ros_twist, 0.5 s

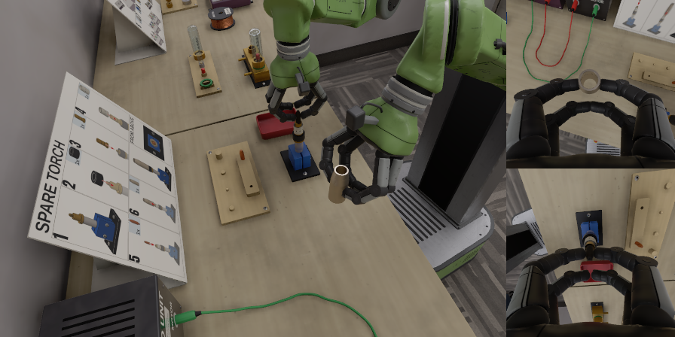R 530 -41 143, 0 0 -100, 95 -31 0, 8, tips 18 -13 131, 18 11 131, -18 8 131, -18 -9 131. L 596 205 196, 56 1 -83, 2 -100 -1, 20, tips 19 17 131, 18 -20 131, -18 -5 131, -18 5 131. Base. Camera 828 455 640, -22 -62 -75, -88 46 -12

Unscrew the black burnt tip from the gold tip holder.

right_twist: {linear: {x: 0.012, y: -0.002, z: 0.001}, angular: {x: 0.00, y: 0.01, z: 0.65}}
right_gripper: {position: 0.000}
right_thumb: {thumb_x: 0.000, thumb_y: 0.020, thumb_z: -0.010}
right_index: {index_x: 0.000, index_y: -0.026, index_z: -0.014}
right_middle: {middle_x: 0.000, middle_y: -0.021, middle_z: -0.015}
right_ring: {ring_x: 0.000, ring_y: 0.021, ring_z: -0.015}
left_twist: {linear: {x: 0.000, y: 0.000, z: 0.000}, angular: {x: 0.00, y: 0.00, z: 0.00}}
left_gripper: {position: 0.005}
left_thumb: {thumb_x: 0.000, thumb_y: 0.000, thumb_z: 0.000}
left_index: {index_x: 0.000, index_y: 0.000, index_z: 0.000}
left_middle: {middle_x: 0.000, middle_y: 0.000, middle_z: 0.000}
left_ring: {ring_x: 0.000, ring_y: 0.000, ring_z: 0.000}
cmd_vel: {linear: {x: 0.000, y: 0.000}, angular: {z: 0.000}}
